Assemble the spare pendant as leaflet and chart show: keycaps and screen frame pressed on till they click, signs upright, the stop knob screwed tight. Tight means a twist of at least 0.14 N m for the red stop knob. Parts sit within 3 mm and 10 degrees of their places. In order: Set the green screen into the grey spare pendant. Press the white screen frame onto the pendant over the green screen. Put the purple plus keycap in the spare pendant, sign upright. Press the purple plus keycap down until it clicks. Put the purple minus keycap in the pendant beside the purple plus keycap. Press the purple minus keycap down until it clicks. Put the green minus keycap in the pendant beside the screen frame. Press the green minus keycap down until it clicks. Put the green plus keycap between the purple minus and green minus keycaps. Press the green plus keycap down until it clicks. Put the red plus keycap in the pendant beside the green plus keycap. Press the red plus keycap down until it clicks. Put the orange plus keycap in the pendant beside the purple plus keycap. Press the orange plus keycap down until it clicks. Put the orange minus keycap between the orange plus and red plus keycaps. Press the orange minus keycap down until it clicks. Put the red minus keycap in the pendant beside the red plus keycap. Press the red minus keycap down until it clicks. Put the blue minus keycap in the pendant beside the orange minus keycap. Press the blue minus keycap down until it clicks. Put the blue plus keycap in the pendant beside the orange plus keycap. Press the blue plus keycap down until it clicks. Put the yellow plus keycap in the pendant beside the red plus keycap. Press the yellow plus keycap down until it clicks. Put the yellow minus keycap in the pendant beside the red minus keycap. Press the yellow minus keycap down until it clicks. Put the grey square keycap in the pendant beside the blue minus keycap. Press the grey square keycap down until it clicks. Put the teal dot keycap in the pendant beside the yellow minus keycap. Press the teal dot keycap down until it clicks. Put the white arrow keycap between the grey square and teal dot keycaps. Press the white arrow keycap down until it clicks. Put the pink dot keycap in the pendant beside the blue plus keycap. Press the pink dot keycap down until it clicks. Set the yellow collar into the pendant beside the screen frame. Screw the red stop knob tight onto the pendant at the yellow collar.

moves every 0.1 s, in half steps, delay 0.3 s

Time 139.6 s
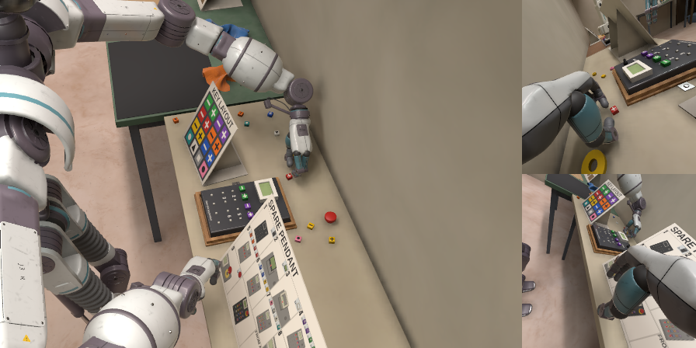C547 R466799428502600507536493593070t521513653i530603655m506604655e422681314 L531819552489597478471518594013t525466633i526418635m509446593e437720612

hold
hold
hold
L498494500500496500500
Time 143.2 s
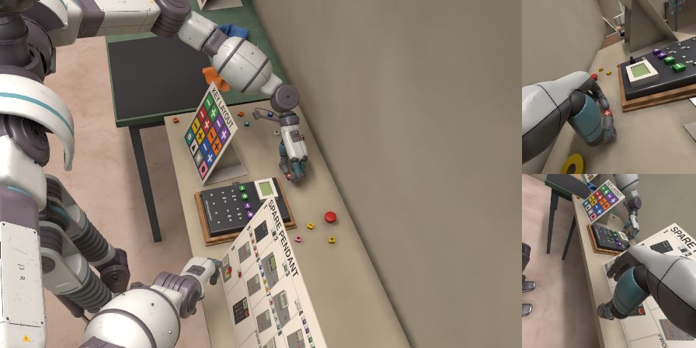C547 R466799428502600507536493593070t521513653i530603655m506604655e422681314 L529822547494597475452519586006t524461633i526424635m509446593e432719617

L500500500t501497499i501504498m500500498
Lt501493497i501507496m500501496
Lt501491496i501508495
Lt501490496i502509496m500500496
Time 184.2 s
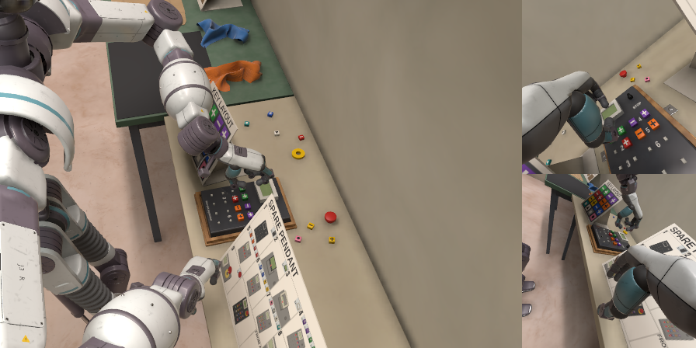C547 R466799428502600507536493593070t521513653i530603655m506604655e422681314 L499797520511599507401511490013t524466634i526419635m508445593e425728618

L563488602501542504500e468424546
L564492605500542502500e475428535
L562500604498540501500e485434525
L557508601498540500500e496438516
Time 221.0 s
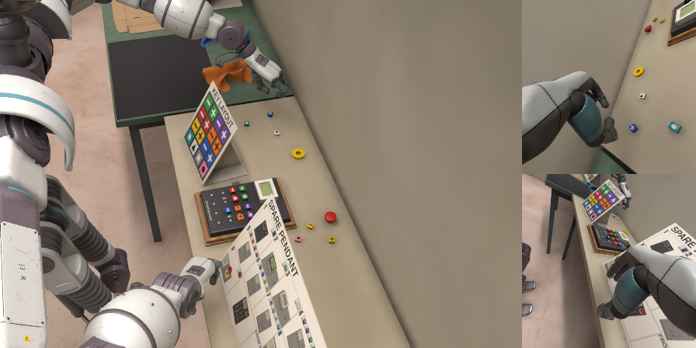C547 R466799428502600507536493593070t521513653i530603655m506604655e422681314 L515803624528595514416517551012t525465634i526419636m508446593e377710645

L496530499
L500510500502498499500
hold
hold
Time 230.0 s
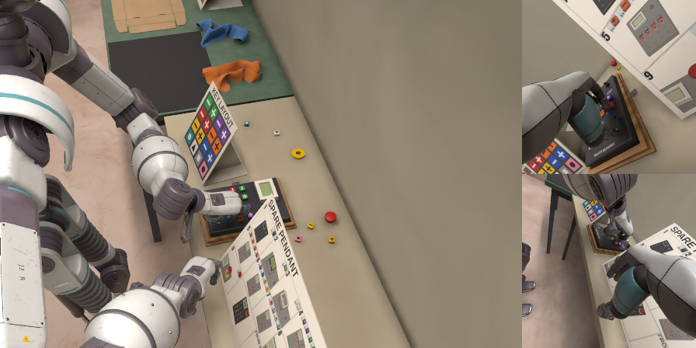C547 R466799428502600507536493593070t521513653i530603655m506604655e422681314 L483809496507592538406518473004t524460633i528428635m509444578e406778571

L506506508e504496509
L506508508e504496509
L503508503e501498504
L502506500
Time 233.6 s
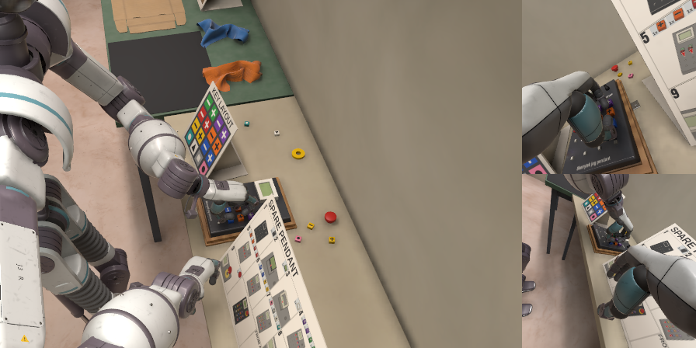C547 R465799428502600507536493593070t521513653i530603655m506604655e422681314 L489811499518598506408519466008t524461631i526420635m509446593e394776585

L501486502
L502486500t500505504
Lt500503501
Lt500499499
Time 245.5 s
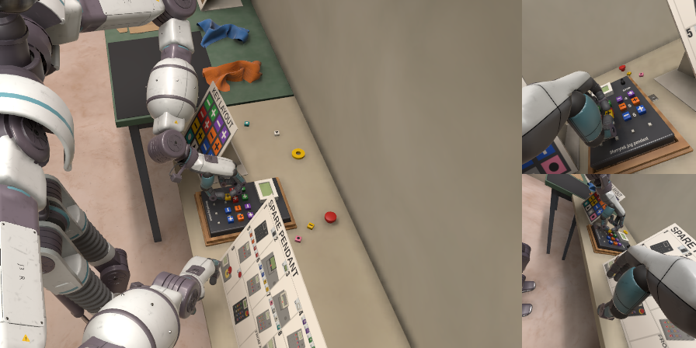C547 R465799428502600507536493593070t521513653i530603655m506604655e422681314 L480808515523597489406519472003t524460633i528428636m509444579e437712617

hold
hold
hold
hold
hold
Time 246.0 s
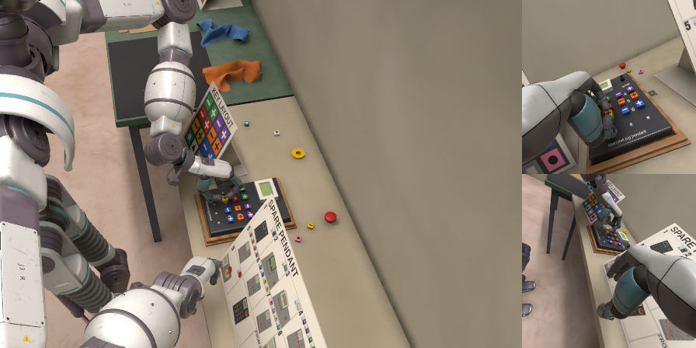C547 R466799428502600507536493593070t521513653i530603655m506604655e422681314 L479810515523597489406519471003t524460633i528428636m509444579e436714617

Lt503490495i501508496
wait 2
L497500495500490500500
L494500492500482500500
L495502495500484500500
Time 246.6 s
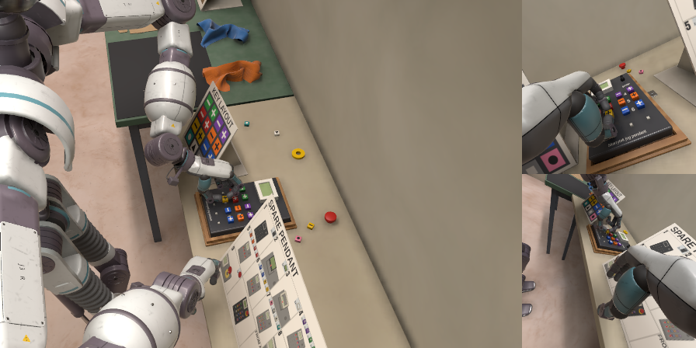C547 R466799428502600507536493593070t521513653i530603655m506604655e422681314 L479810515523597489406519471003t525460633i527428636m509444579e436714617

L502504500
L507506504e505498495
L507508504
L504508501
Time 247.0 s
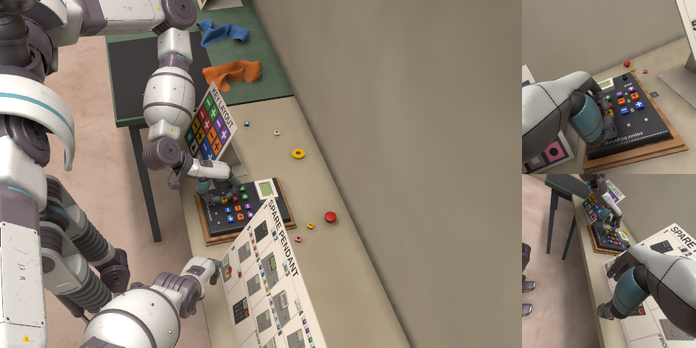C547 R466799428502600507536493593070t521513653i530603655m506604655e422681314 L478810514524597491409519463003t525460633i527428636m509444579e436718614

L500506500
L500506500
L502506500
hold
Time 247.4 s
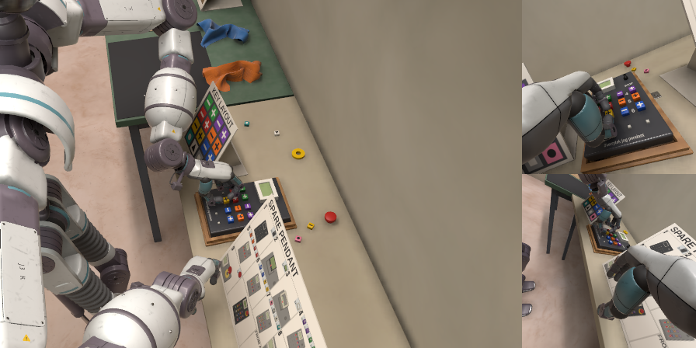C547 R466799428502600507536493593070t521513653i530603655m506604655e422681314 L479811514524597491409519463003t525460633i527427636m509444579e437718614

hold
hold
hold
hold
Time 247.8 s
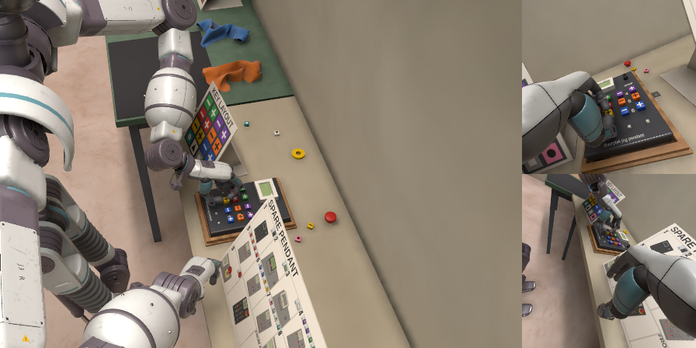C547 R466799428502600507536493593070t521513653i530603655m506604655e422681314 L480811514524597491409519463003t525460633i527427636m509444579e437718614

L498500500
L497496497
hold
L503500497
L504502501
L503502503
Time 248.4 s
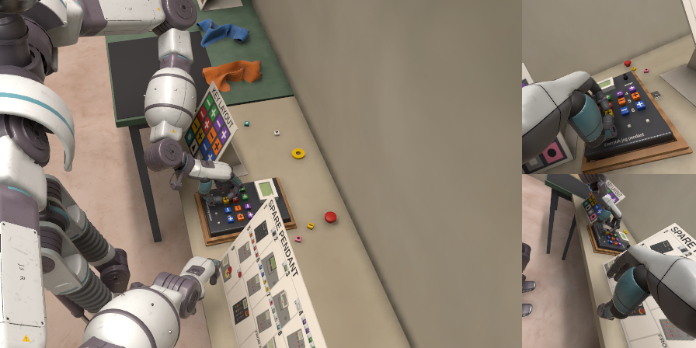C547 R466799428502600507536493593070t521513653i530603655m506604655e422681314 L479811514524597491409519463003t525460633i527427636m509444579e437718614

L501502504
L499502504
L498502501
L496502501
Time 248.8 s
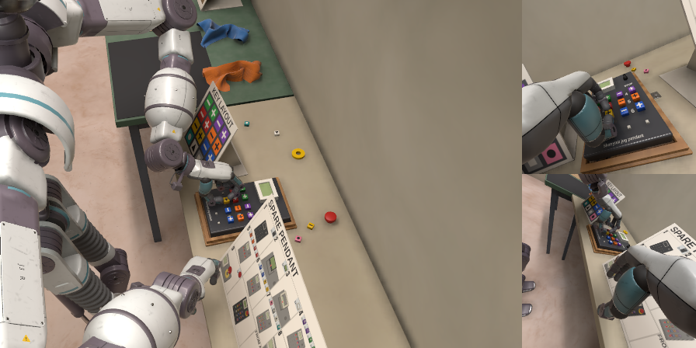C547 R466799428502600507536493593070t521513653i530603655m506604655e422681314 L480811514524597491409519463003t525460633i527427636m509444579e437718614

L496502499
L497502497
hold
L499502496
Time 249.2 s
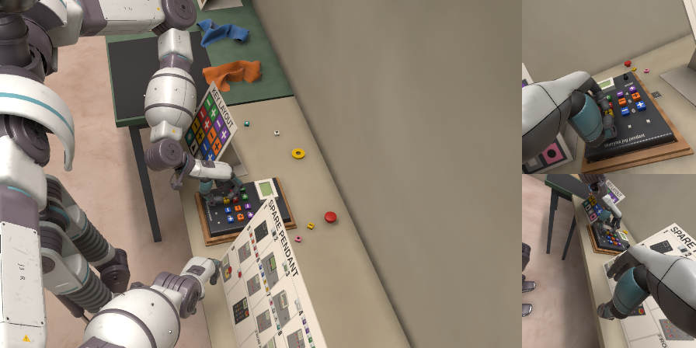C547 R466799428502600507536493593070t521513653i530603655m506604655e422681314 L479811515524597491409519463003t525459633i527427636m509444579e436718614

L503500497
Le505494497
L504502501
L501504502
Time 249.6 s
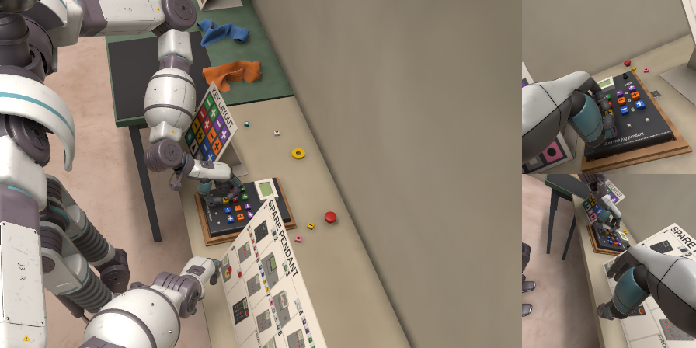C547 R466799428502600507536493593070t521513653i530603655m506604655e422681314 L479812514524597491409519463003t525459633i527427636m509444579e436719614

L501504502
hold
hold
hold
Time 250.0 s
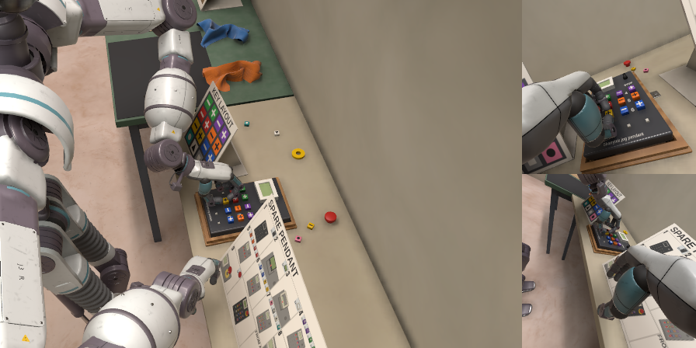C547 R466799428502600507536493593070t521513653i530603655m506604655e422681314 L479812514524597491409519463003t525460633i527427636m509444579e437718614

L500502500t501492497i501507497
Lt500497499i500502499
Lt500501500i500499500
hold
L500498500t500502500
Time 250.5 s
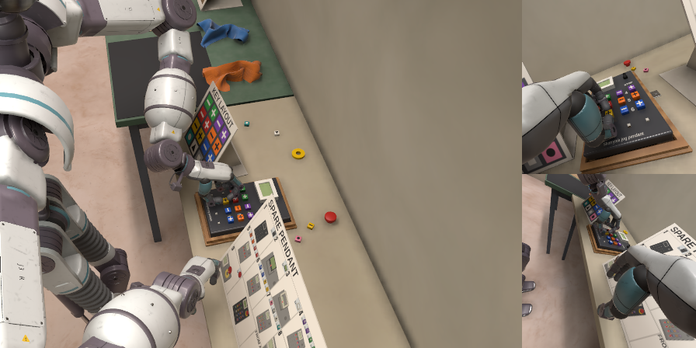C547 R466799428502600507536493593070t521513653i530603655m506604655e422681314 L479812514524597491409519463003t525460633i527427636m509444579e437719614

L500494500i500498500
L500490500t500504500i499496500
L502486500502500500500t500504500i499493500m500501505
L506484501505500503500t500502500m500502509
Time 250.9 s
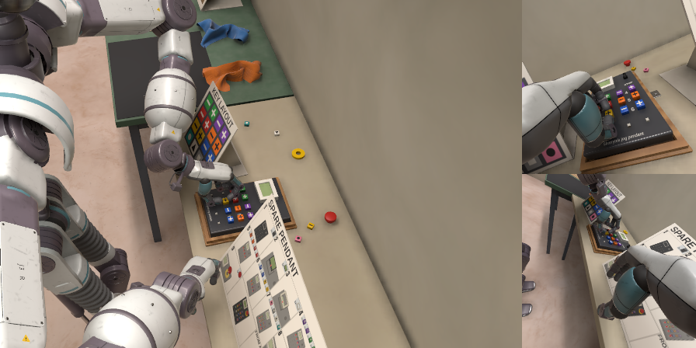C547 R466799428502600507536493593070t521513653i530603655m506604655e422681314 L479812514524597491409519463005t525461633i527427635m509444579e436718614

L516490502511500505500m500502509e526484486
L522498503517500506500m500500508e537484474
L524502504521500507500m500499505
L522500503519500507500m500499504
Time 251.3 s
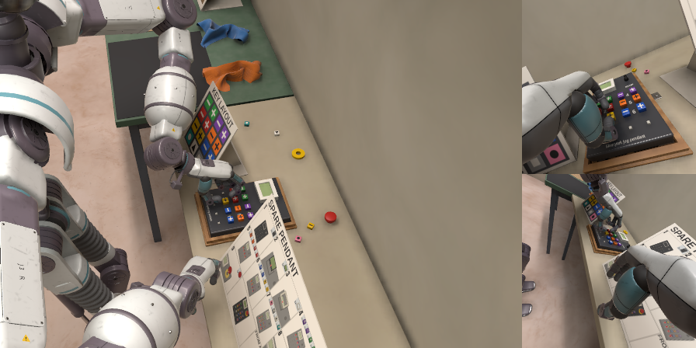C547 R466799428502600507536493593070t521513653i530603655m506604655e422681314 L480809515523597493409519463011t525464633i526420635m509446585e439716613

L514506503511500505500
L504512501
L498516500
L500520502
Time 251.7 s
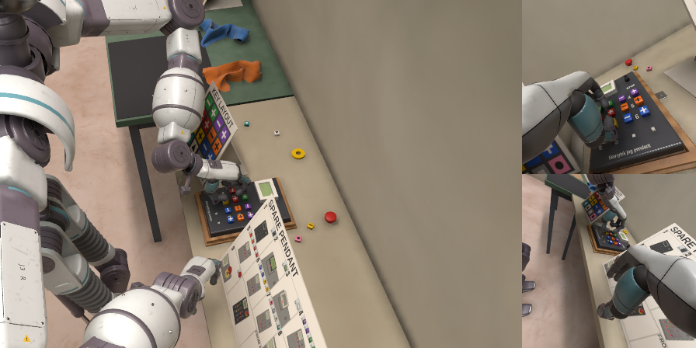C547 R466799428502600507536493593070t521513653i530603655m506604655e422681314 L484809516518598506408519466011t525464633i526419636m509446592e444715608

L501518502t500501502
hold
Lt500503504
Lt500503505
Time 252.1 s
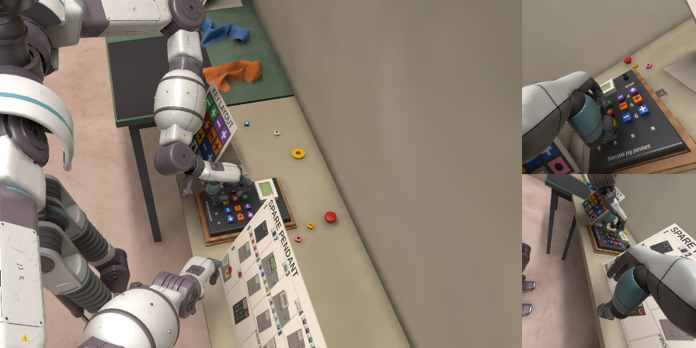C547 R465799428502600507536493593070t521513653i530603655m506604655e422681314 L484811516518598506408519466009t524462630i526419636m509446593e444716608

L503512503t500504505
L503502503t500504506e505498497
L503488503t500507506i499498500e506490500
L504478501t500508505
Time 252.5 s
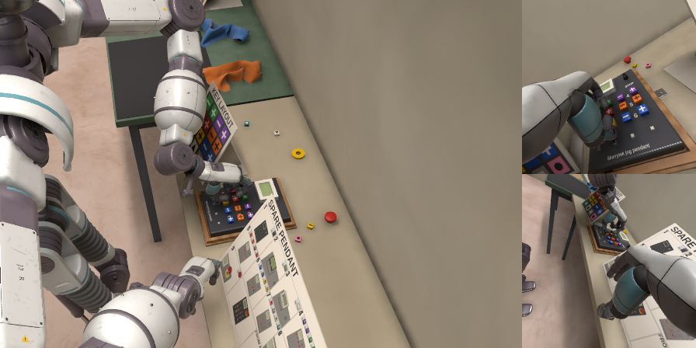C547 R465799428502600507536493593070t521513653i530603655m506604655e422681314 L484811515517598506408518466008t524461631i526419636m509446593e444715608

L505468497500504500500t500507502
L517444484500514502500t500501498e511452507
L532418471499524506500t500498497e520424509
L548400458498532508500t500497497e524404510
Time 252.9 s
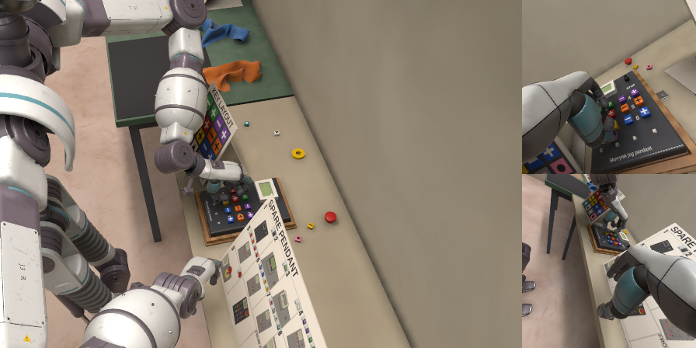C547 R466799428502600507536493593070t521513653i530603655m506604655e423681314 L485808516517598506408518466015t524467637i526418636m509446593e445714608

L551402453497538512500e520398511
L557398453497542514500e516390508
L559398455497546514500e513386507
L562400460499548514500e510386502
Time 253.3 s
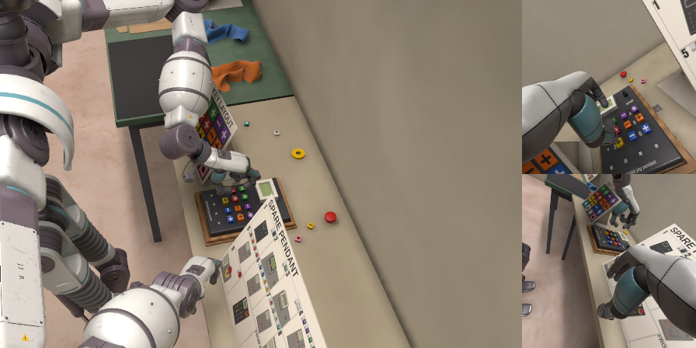C547 R466799428502600507536493593070t521513653i530603655m506604655e422681314 L491791509514599503403514483015t524467634i526417636m509446593e450695610

L564402467501550513500e507382498
L568404482501552513500e497378497
L570416501501556511500e490382498
L571448530503560505500e481404503
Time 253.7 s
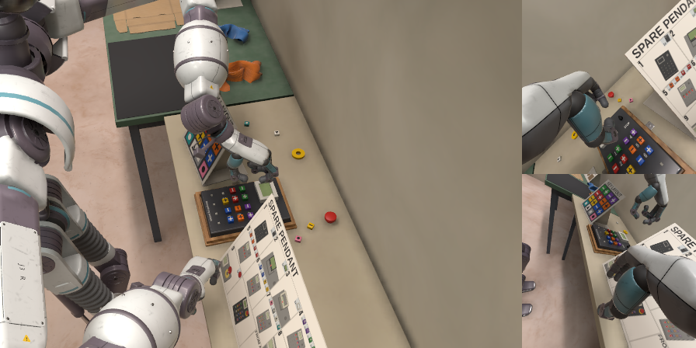C547 R466799428502600507536493593070t521513653i530603655m506604655e423681314 L502773501506600500401506511014t524467634i526417636m509446593e452678610

L567492552504562499500e483432504
L562538559502560492500e494468499
L552572548498556491500e513488483
L538576528496542491500e524496471
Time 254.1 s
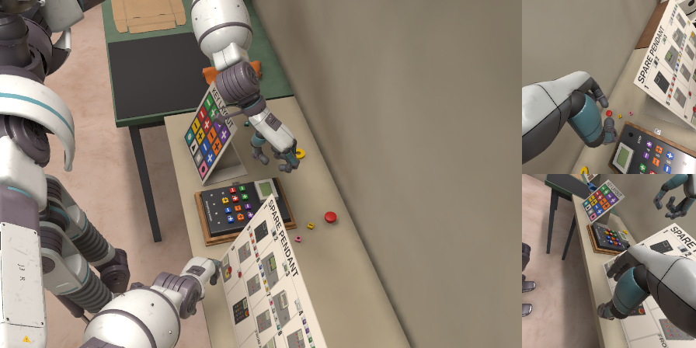C547 R466799428502600507536493593070t521513653i530603655m506604655e422681314 L515757500500600502413499549014t524467634i526417636m509446593e451655609

L530554512496528493500e528488462
L518544502497522495500e529490460
L518542501499520496500e523514475
L520540501500520494500e505564512
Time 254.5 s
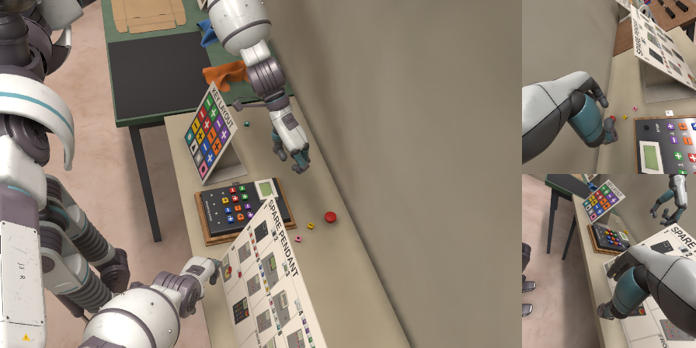C547 R466799429502600507536493593070t521513653i530603655m506604655e422681314 L527769510508600501439504579014t524467634i526417636m509446593e454649604

L519550499497522495500e489620543
L519556499497524495500e480646547
L523552498496524493500e479642534
L524550494496524493500e482632516
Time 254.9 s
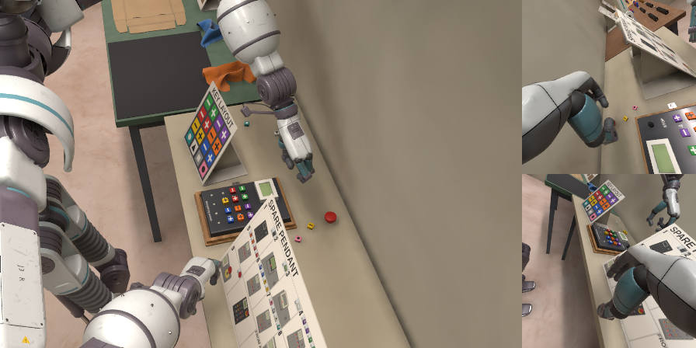C547 R466799428502600507536493593070t521513653i530603655m506604655e422681314 L530778509511599499452506587014t524467634i526417636m509446593e456661604

L524564487496530493500e486638499
L529572485496534493500e491640477
L533584484494538492500e498638458
L538592479492540492500e506632434
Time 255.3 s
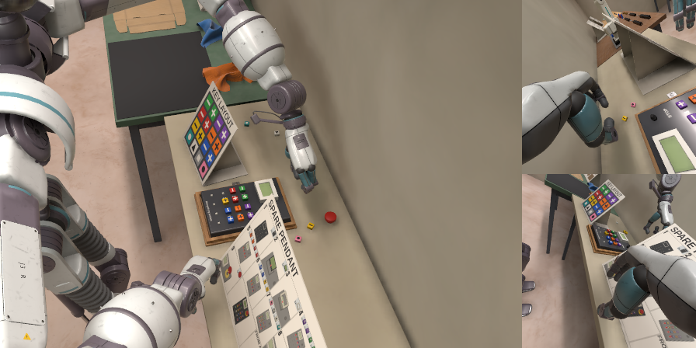C547 R466799429502600507536493593070t521513653i530603655m506604655e422681315 L535789508514599494468510594014t524467634i526417636m509446593e453689608

L537598476491542494500e513622415
L531588477493536494500e518594412
L523568481495526495500
L515540489499514496500
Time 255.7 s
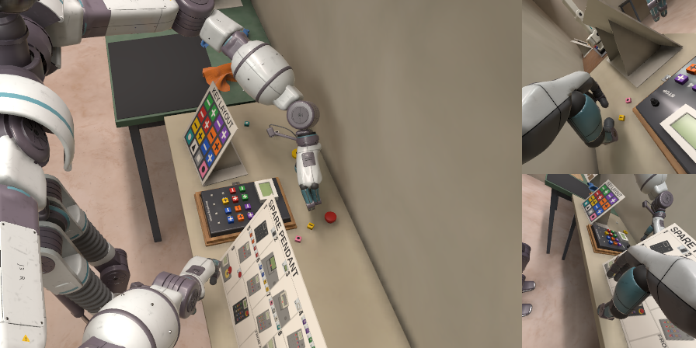C547 R466799428502600507536493593070t521513653i530603655m506604655e422681314 L542804505516598487492515599014t524467634i526417636m509446593e453710600

L505520495
L500508500
hold
hold
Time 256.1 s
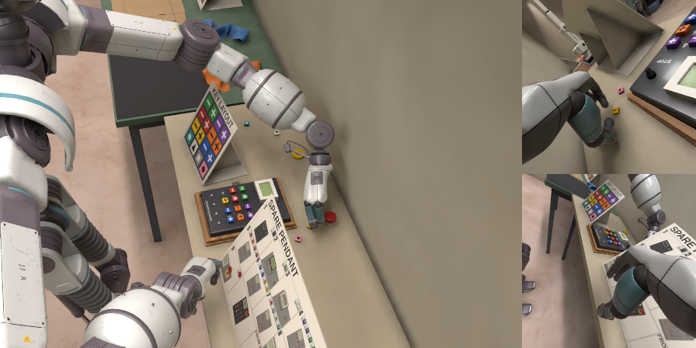C547 R466799428502600507536493593070t521513653i530603655m506604655e422681314 L547818501515597479513519597014t524467634i526417636m509446593e456726584

hold
hold
hold
hold
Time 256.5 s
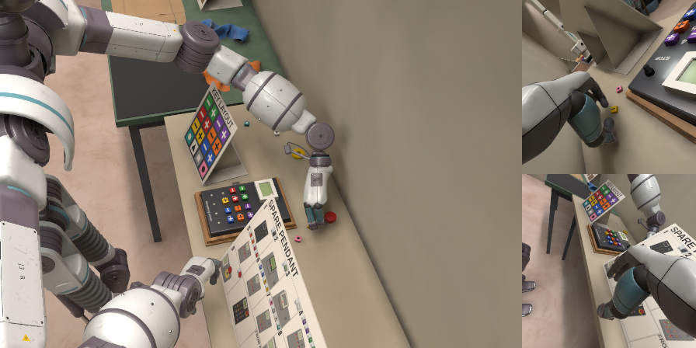C547 R466799428502600507536493593070t521513653i530603655m506604655e422681314 L547819501515597480512518598014t524467634i526417636m509446593e456726584

L486504488498504500500
L477508478498508500500
L478512480
L494508492
L500508500
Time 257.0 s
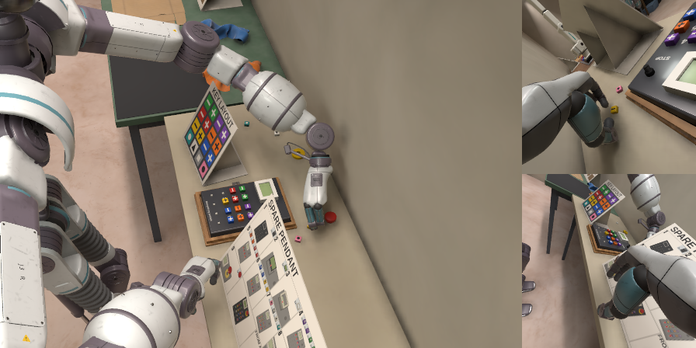C547 R466799428502600507536493593070t521513653i530603655m506604655e422681314 L545819500515597479514519597014t524467634i526417636m509446593e455727584

L500508500
L500508500
L500506500
hold
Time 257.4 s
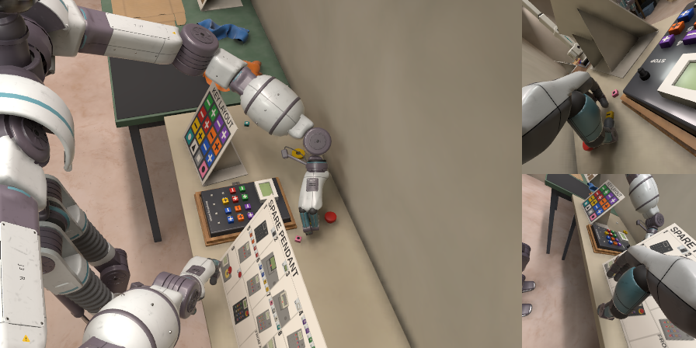C547 R466799428502600507536493593070t521513653i530603655m506604655e422681314 L543821498515597479516519597014t524467634i526417636m509446593e455728584

hold
Lt500498500i500504500
L500500500t501496500i501505500
Li501505500
Li501506500
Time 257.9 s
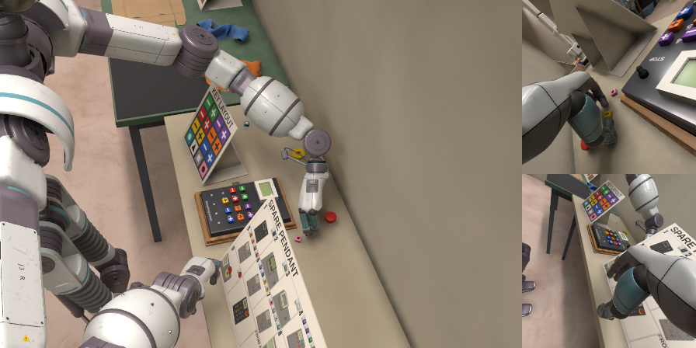C547 R466799428502600507536493593070t521513653i530603655m506604655e422681314 L543822498515597479516519597014t524466633i526418636m509446593e455729583

L500500500t500498500i501505500
Lt500498500i501505500
Lt500498500i501505500
Lt500500499i500502499
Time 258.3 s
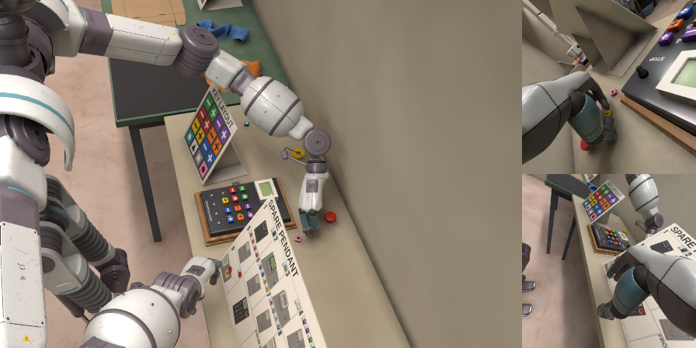C547 R466799428502600507536493593070t521513653i530603655m506604655e422681314 L543822498515597479516519597008t524463633i527423636m509446593e455729583

Lt500496498i500505497m500500497
Lt501492496i501507495m500501496
Lt501491496i502508495
Lt501490497i502510496m500500496
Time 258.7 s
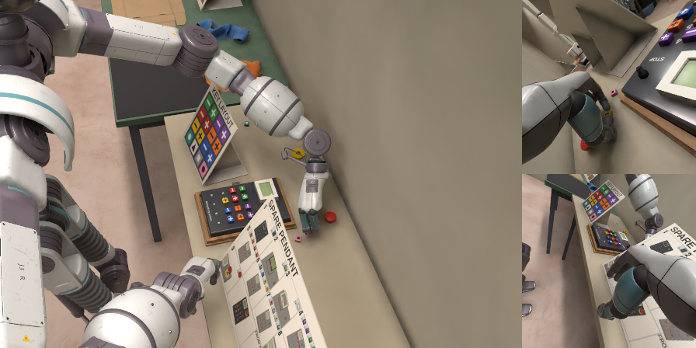C547 R466799428502600507536493593070t521513653i530603655m506604655e422681314 L543822498515597479516519597005t524462633i527428636m509446593e455729583

Lm500500496
L500494500m500500496
L500488500t500490496m500500496e505486505
L500480502
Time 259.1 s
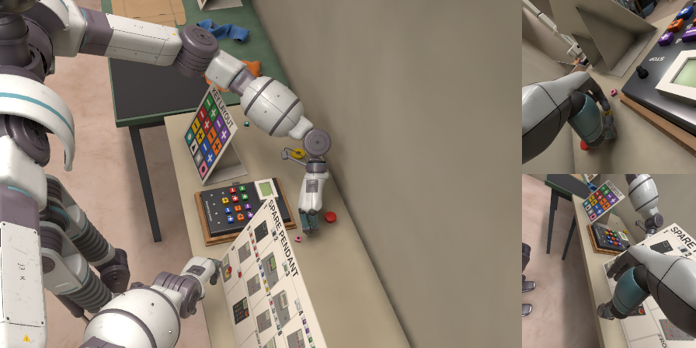C547 R466799428502600507536493593070t521513653i530603655m506604655e422681314 L543822498515597479516519597003t525460633i528428635m509446588e455729583

L495470505502498500500m500500496
L474448514508488502500
L453424523512476501500m500499497e480414596
L434420533514466501500e475388607
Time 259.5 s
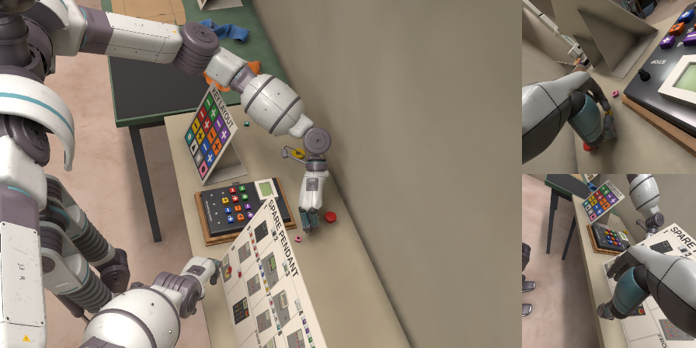C547 R466799428502600507536493593070t521513653i530603655m506604655e422681314 L543819498515597479516519597003t525460633i527429636m509446583e455725586

L423434536511460505500e479374592
L433456530509464504500e486386564
L458470520505472503500e495414536
L470486511501480502500e500438515
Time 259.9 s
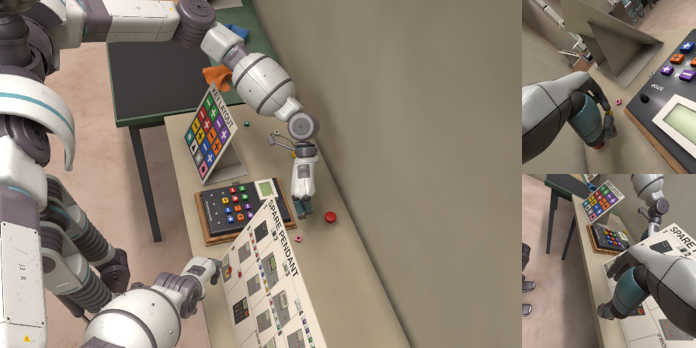C547 R466799428502600507536493593070t521513653i530603655m506604655e422681314 L533805504517598491497510599003t525460633i527428636m509445580e451704605

L475490510501484502500
L477484511501484502500
L472488512501484502500
L472488512501482502500e512432493
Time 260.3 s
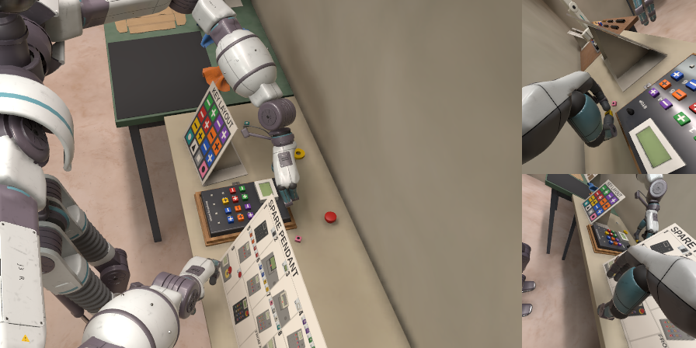C547 R466799428502600507536493593070t521513653i530603655m506604655e422681314 L524800508516599497477507597003t525460633i527428636m509445580e451687610

L473486510501482502500e496462509
L467490510501478502500e463526542
L464492514502474500500e437572562
L467488516502472499500
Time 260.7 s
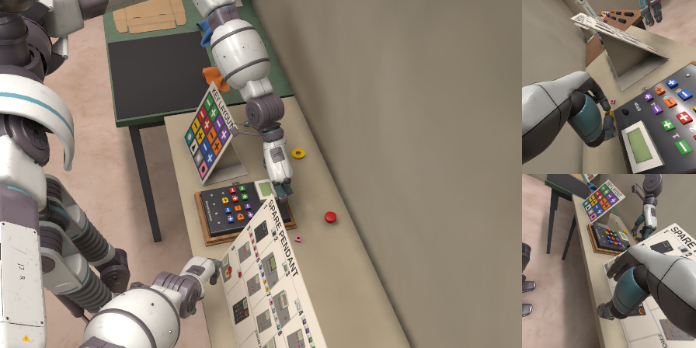C547 R466799428502600507536493593070t521513653i530603655m506604655e422681314 L519797510516599500466506594003t525460633i527428636m509445580e452675610

L467486516500472498500
L462490513500470500500
L449494516500456498500
L435496521499444496500
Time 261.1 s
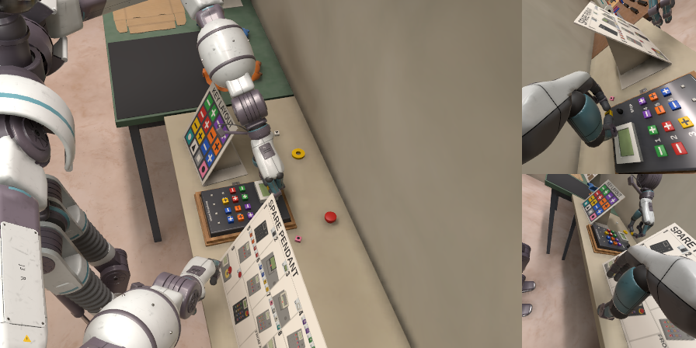C547 R466799429502600507536493593070t521513653i530603655m506604655e422681314 L511795513515599504449504586003t525460633i527428636m509445580e439690622

L428504525500434494500e413602528
L426510525498428491500e430596509
L428522517499426489500e447598491
L431532513501426490500e461604474
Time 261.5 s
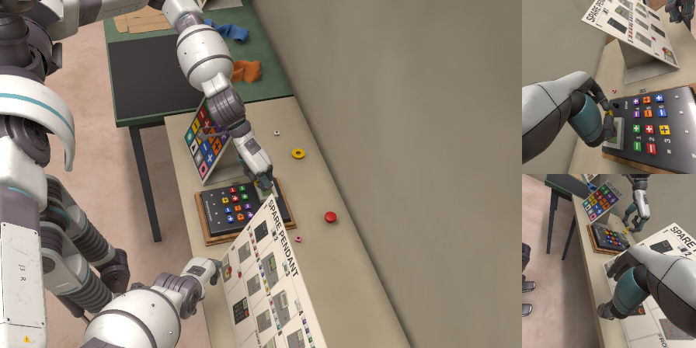C547 R466799428502600507536493593070t521513653i530603655m506604655e422681314 L500794517514599508424505565003t525460633i527428636m509445580e423708629

L438540507503428488500e476606457
L443550506505430487500e485606445
L451554504505442489500e494592443
L463552501506456493500e497576448
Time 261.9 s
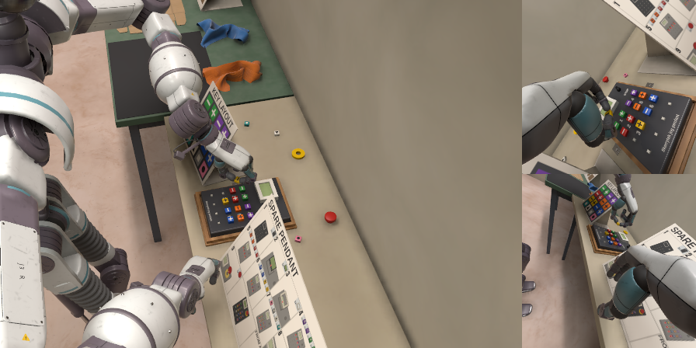C547 R466799428502600507536493593070t521513653i530603655m506604655e422681315 L488797521514598512404511524003t525460633i527428636m509445580e414722628

L480540499505474495500e499550463
L492524498505488497500e501526478
L496514499e505508489
hold
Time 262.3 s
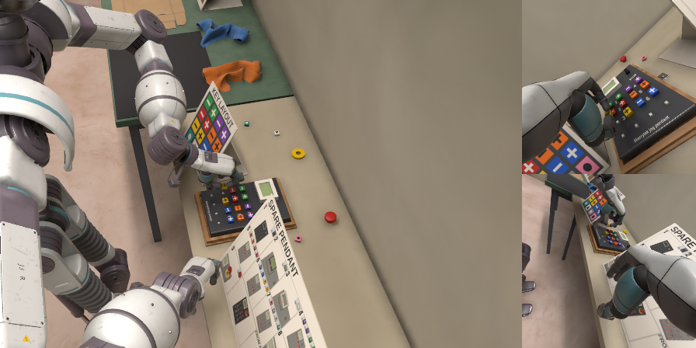C547 R466799428502600507536493593070t521513653i530603655m506604655e422681314 L477808523514597519404518481003t525460633i527428636m509445580e411743617

hold
hold
hold
hold
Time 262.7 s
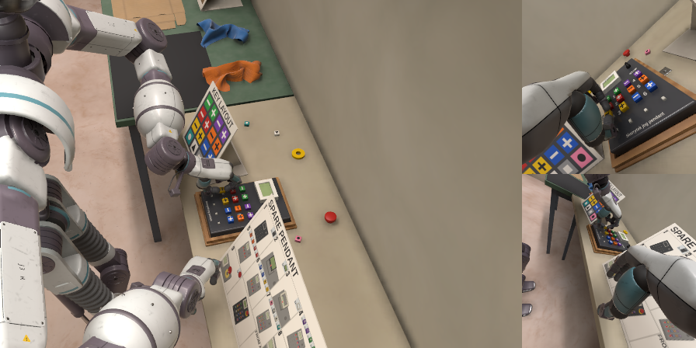C547 R466799428502600507536493593070t521513653i530603655m506604655e422681314 L477810523515597522404520478003t525460633i527428636m509445580e411744615

hold
L498500493500490500500
L495500486500484500500
L499504489500486500500
L502506499
L504508507
